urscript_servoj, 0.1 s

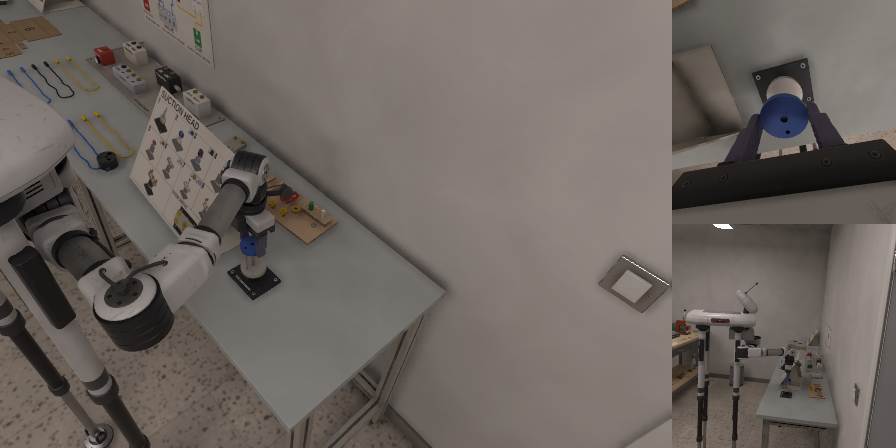R joints 110 98 -84 126 -79 90 34, 504 -276 132, 0 1 -100, -30 -95 -1, 57. Torso joints 676. Base. Camera -53 -735 935, 64 29 -71, 50 -86 10
servoj([1.9256, 1.7166, -1.4705, 2.2052, -1.3875, 1.5649, 0.5935])
rq_move(124)
set_torso([0.676])
set_base([0.000, 0.000, 0.0000])

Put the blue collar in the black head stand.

servoj([1.9243, 1.7030, -1.4987, 2.2111, -1.4160, 1.5495, 0.5969])
rq_move(147)
